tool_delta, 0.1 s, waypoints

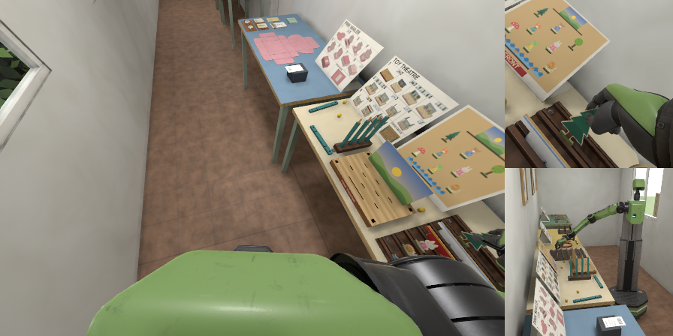R 831 645 82, 32 94 7, 81 -32 50, 0, tips 20 59 116, 23 72 128, 4 65 128, -9 33 67. Base. Camera 1549, 0 86 51, 100 0 0

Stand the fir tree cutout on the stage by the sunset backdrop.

R500500499499500500500t501517488i499490498m500490497r500500500 B500500500
